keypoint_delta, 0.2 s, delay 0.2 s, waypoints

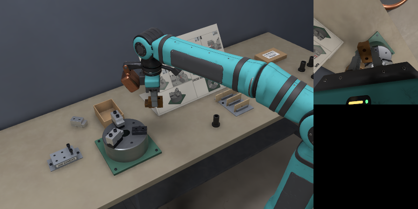R -55 656 856, -1 100 0, -2 0 -100, 30. Camera 858, -5 62 78, 100 7 0

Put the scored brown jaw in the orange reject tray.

R609503559501501471504501531
